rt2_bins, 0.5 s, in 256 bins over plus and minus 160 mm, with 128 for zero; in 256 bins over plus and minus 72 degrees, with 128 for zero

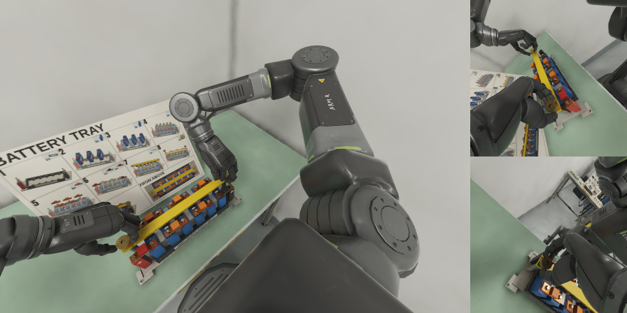R 314 -236 125, 0 0 -100, -99 -14 0, 25, tips 15 26 124, 24 66 126, 7 66 126, -10 40 66, -21 39 60. L 315 58 125, -1 0 -100, 0 100 0, 24, tips 15 -26 125, 24 -66 126, 6 -66 126, -9 -40 66, -21 -39 60. Base. Head -42 45. Camera 84 -55 530, 48 -47 -74, -67 -74 4

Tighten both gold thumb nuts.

0 128 128 128 129 128 58 233 128 132 127 127 123 127 127 124 128 128 128 124 129 128 124 129 128 128 128 128 61 234 129 121 126 127 133 126 128 132 126 127 128 124 129 127 123 128 128 128 128 128
